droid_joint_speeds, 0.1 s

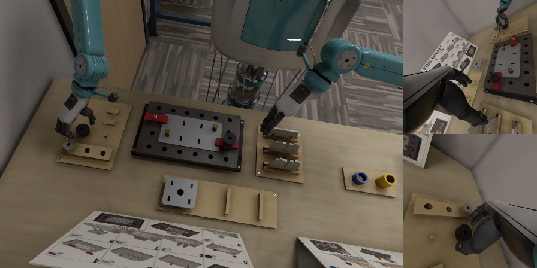R joints 18 71 -54 87 21 -41 90, 387 -547 47, 0 0 -100, 76 -65 0, 57, tips 15 11 124, 21 82 125, 4 83 126. L joints 55 35 -81 128 31 -73 51, 347 32 198, 0 0 -100, -76 65 0, 83, tips 15 2 125, 24 -96 125, 7 -96 125. Torso joints 475. Base. Camera 766 -187 800, -49 2 -87, -12 99 10

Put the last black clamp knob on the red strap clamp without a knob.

[-0.04, -0.08, 0.02, -0.09, -0.03, 0.00, -0.04, 0.41, 0.000, 0.000, 0.000, 0.000, 0.000, 0.000, 0.000, 0.000, 0.000, -0.01, 0.00, -0.01, 0.00, -0.02, 0.00, 0.00, 0.13, 0.000, 0.000, 0.000, 0.000, 0.000, 0.000, 0.000, 0.000, 0.000, 0.004, 0.000, 0.000, 0.00]
